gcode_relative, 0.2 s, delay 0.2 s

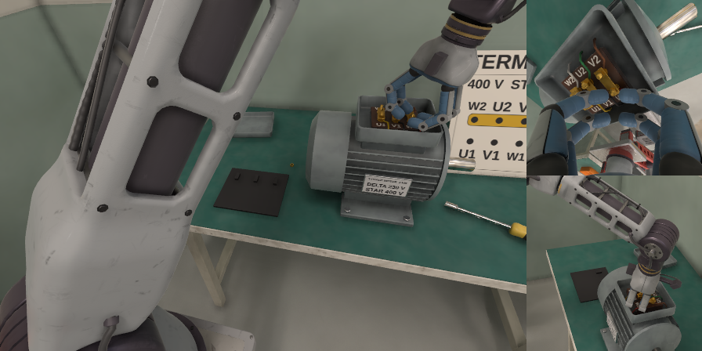R 789 -345 230, -1 24 -97, -57 -80 -19, 12, tips 18 -14 131, 18 14 130, -18 13 130, -18 -13 130. Base. Camera 275 -215 535, 70 23 -68, 25 -96 -7

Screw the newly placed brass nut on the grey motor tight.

G91 G1 X0.3 Y-7.1 Z-0.2 A-0.7 B0.0 C21.5 S12.6
